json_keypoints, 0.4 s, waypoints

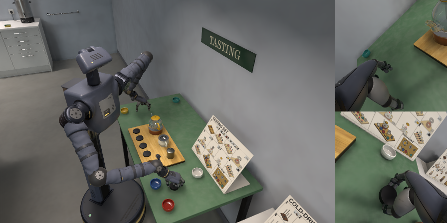R 577 -58 19, 0 0 -100, 85 52 0, 49, tips 16 16 124, 24 79 125, 6 80 125, -10 40 63, -21 39 57. L 44 517 75, 0 -1 -100, -78 -63 1, 87, tips 15 4 124, 24 -97 126, 6 -98 125, -10 -40 66, -21 -39 59. Base. Camera 919 -912 1186, -34 75 -56, 91 41 0
{"right": {"points": [577.0, -57.8, 139.0, 547.6, -75.6, 19.0, 606.3, -39.8, 19.0], "thumb": [15.5, 15.6, 124.1], "index": [23.8, 79.2, 125.1], "middle": [6.3, 79.6, 124.9], "ring": [-9.6, 39.9, 63.1], "little": [-20.8, 39.1, 56.6]}, "left": {"points": [43.7, 517.6, 194.6, 2.2, 483.0, 74.9, 85.1, 550.5, 74.3], "thumb": [14.9, 4.1, 124.4], "index": [24.1, -97.4, 125.7], "middle": [6.0, -98.2, 125.5], "ring": [-9.8, -40.2, 66.2], "little": [-21.0, -38.7, 59.4]}, "base": [0.0, 0.0, 0.000]}

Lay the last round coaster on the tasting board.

{"right": {"points": [577.2, -57.8, 150.8, 554.2, -71.6, 30.8, 600.0, -43.7, 30.8], "thumb": [16.5, 33.5, 121.1], "index": [22.8, 68.3, 124.1], "middle": [6.3, 68.6, 123.0], "ring": [-9.5, 39.8, 58.2], "little": [-20.7, 39.4, 53.9]}, "left": {"points": [53.1, 616.0, 200.6, 17.4, 576.3, 80.6, 89.0, 655.7, 80.6], "thumb": [15.0, 4.0, 124.5], "index": [24.1, -97.6, 125.6], "middle": [5.9, -98.4, 125.5], "ring": [-9.8, -40.3, 66.3], "little": [-20.7, -38.8, 59.4]}}
